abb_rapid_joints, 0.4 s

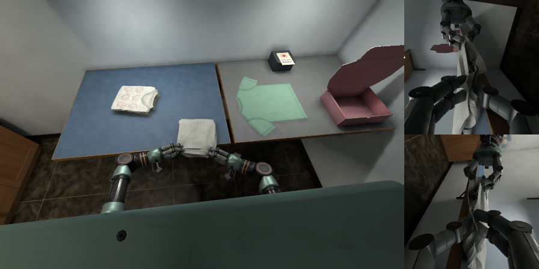R joints -22 5 92 96 -56 -107, 392 -73 798, 53 83 -18, 9 15 98, 1, tips 0 -7 142, 12 10 145, -12 11 145. L joints -4 6 77 91 -75 -106, 425 59 798, 24 -96 -17, -4 16 -99, 3, tips 0 9 142, 12 -11 144, -12 -11 144. Torso joints 732. Base. Camera 117 -7 1476, 49 -5 -87, -11 -99 0
T_ROB_R: MoveAbsJ [-21.7,5.0,92.2,95.7,-56.0,-106.9], vmax, fine, tool0;
T_ROB_R: g_MoveTo 1.1;
T_ROB_R: Set_thumb [0.0,-7.4,141.6];
T_ROB_R: Set_index [11.5,10.3,144.9];
T_ROB_R: Set_middle [-11.5,11.5,144.6];
T_ROB_L: MoveAbsJ [-4.1,6.1,76.6,90.6,-75.4,-105.5], vmax, fine, tool0;
T_ROB_L: g_MoveTo 3.3;
T_ROB_L: Set_thumb [0.0,9.2,142.0];
T_ROB_L: Set_index [11.5,-11.1,144.1];
T_ROB_L: Set_middle [-11.5,-11.2,144.2];
Set_torso [731.6];
Set_base [0.0,0.0,0.0];

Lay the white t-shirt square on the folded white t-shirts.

T_ROB_R: MoveAbsJ [-22.1,5.2,94.7,92.9,-55.9,-101.0], vmax, fine, tool0;
T_ROB_R: g_MoveTo 0.0;
T_ROB_R: Set_thumb [0.0,9.1,132.4];
T_ROB_R: Set_index [11.5,-5.6,137.7];
T_ROB_R: Set_middle [-11.5,-4.4,137.6];
T_ROB_L: MoveAbsJ [-4.2,6.3,79.0,88.5,-76.0,-100.5], vmax, fine, tool0;
T_ROB_L: g_MoveTo 0.0;
T_ROB_L: Set_thumb [0.0,-9.8,132.5];
T_ROB_L: Set_index [11.5,4.9,137.5];
T_ROB_L: Set_middle [-11.5,5.1,137.6];
